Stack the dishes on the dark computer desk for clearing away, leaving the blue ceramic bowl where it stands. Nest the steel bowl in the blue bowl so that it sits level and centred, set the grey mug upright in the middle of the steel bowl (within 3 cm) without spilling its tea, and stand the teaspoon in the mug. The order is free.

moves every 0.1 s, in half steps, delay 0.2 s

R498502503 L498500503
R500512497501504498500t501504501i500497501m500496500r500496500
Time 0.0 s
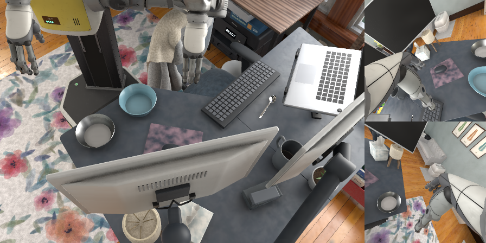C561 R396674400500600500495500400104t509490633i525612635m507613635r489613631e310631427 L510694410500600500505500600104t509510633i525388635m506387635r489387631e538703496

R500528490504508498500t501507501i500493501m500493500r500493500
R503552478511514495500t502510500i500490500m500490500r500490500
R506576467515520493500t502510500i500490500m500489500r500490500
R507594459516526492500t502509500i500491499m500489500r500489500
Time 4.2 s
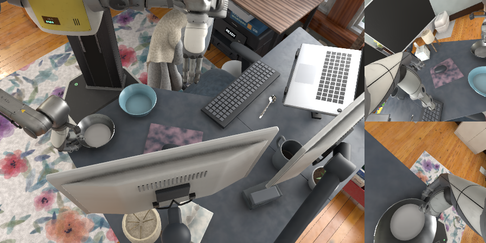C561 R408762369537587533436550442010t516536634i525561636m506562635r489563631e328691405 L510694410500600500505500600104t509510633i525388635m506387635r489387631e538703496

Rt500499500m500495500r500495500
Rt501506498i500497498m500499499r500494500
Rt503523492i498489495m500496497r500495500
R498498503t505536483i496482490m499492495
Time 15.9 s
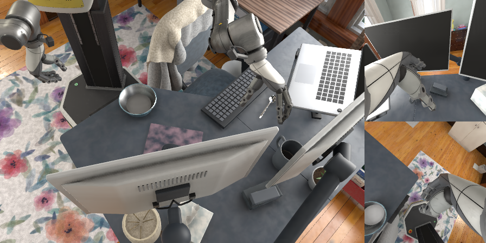C561 R399708410541585532438552441020t516533635i525569635m507569635r488569631e309644408 L562684361490588453415516550104t509510633i525388635m506387635r489387631e535676481

L580596505483460510500
L577600513484462508500
L576604517486464510500e472558470
L573604518486466510500e470550466
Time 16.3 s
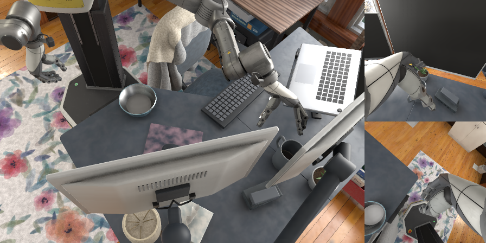C561 R399708411541586532438552441020t516533635i525569635m507569635r488569631e309644408 L584706358498580440402510517104t509510633i525388635m506387635r489387631e531692475

L565596519487468508500e469544461
L553586518490470507500e469536458
L537564514491476506500e476522461
L523542509493484503500
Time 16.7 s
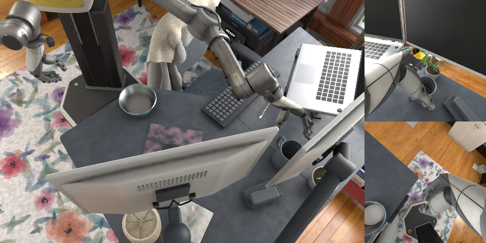C561 R399708411541586532438552441020t516533635i525569635m507569635r488569631e309644408 L600727361507574434400503493104t509510633i525388635m506387635r489387631e525703470

L511520508
hold
hold
hold
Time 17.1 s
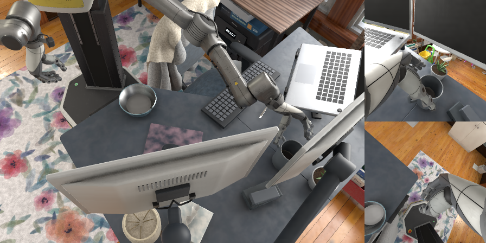C561 R399708411541586532438552441020t516533635i525569635m507569635r488569631e309644408 L605735362511572432401500484104t509510633i525388635m506387635r489387631e522706465

hold
hold
hold
L497496505
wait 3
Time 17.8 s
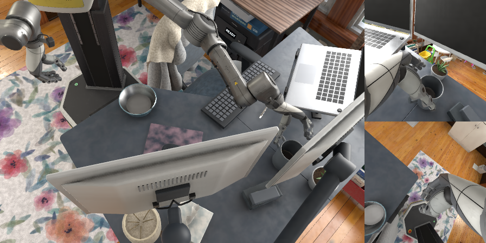C561 R399708411541586532438552441020t516533635i525569635m507569635r488569631e309644408 L605734363512572432401500483104t509510633i525388635m506387635r489387631e522707465

L499518494
L500536486
L499544480
L501544478
L501538481
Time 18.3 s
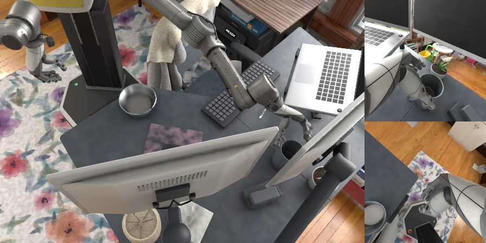C561 R399708411541586532438552441020t516533635i525569635m507569635r488569631e309644408 L606738361511572432401500484104t509510633i525388635m506387635r489387631e520707462

L499532484
L497516493
L497504500
L497500505500498500500
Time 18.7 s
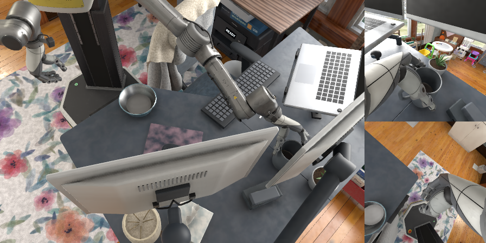C561 R399708410541586532438552441020t516533635i525569635m507569635r488569631e309644408 L607747356511572432401500484104t509510633i525388635m506387635r489387631e514707451

Lt500498500i500502500m500502500r500502500
Lt501495501i500505501m500505500r500505500
Lt501492500i500508500m500508500r500508500
Lt501491500i500509500m500510500r500510500
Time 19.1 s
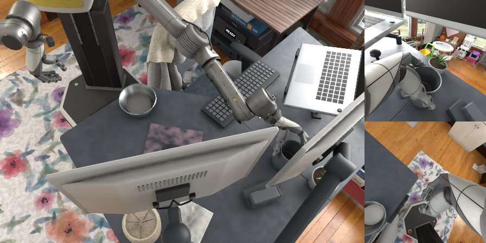C561 R399708411541586532438552441020t516533635i525569635m507569635r488569631e309644408 L607748356512572432401500483104t509509633i525388635m506388635r489387631e514706450

Lt502490500i500510500m500511500r500511500
Lt500496500i500501500m500501500r500505500
Lt500484501i499507501m500503500
Lt501467499i499515501m500507500r500503500
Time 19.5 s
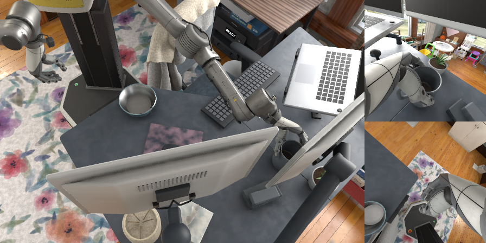C561 R399708411541586532438552441020t516533635i525569635m507569635r488569631e309644408 L607748356512572432401500483085t510499634i525399635m506398635r489399631e514706450

Lt502458497i499522501m500511500r500506500
Lt502460496i499522501m500512500r500507500
L498496503t502457494i499525499m500516499r500507500
L498486503t502457494m500515499r500507500
